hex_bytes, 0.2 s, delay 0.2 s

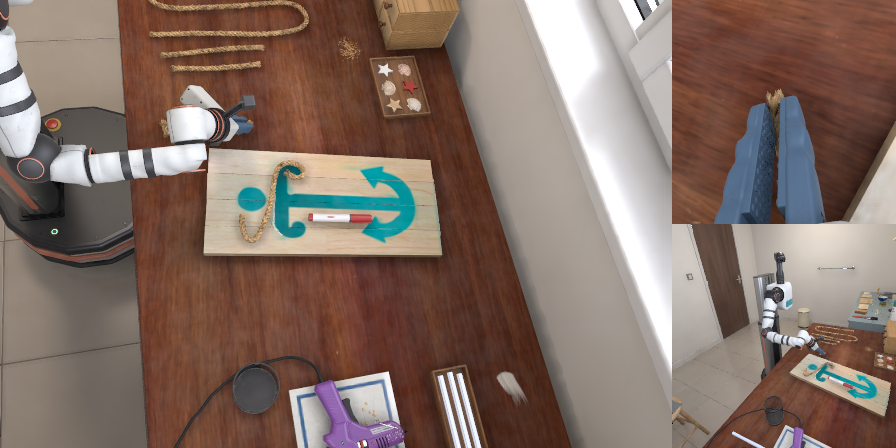R -35 1046 637, 49 73 48, 69 0 -72, 9. Camera 1065, 15 92 37, 99 -16 0

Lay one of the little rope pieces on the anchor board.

7FF8E766F8C082372BED9
